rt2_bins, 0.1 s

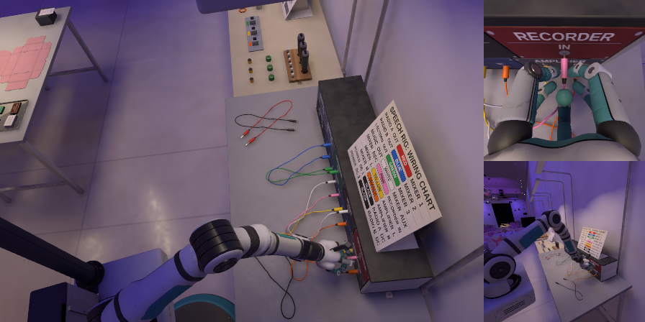R 749 86 974, 66 -12 -74, -70 -47 -54, 30, tips 0 -25 147, 23 -8 147, 13 19 147, 12 -17 93, -21 -7 146. Base. Camera 460 -197 2225, 2 54 -84, 96 -24 -13

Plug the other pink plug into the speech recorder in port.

0 126 129 128 128 128 128 208 128 128 128 128 128 128 128 128 128 128 128 128 128 128 128 128 128 128
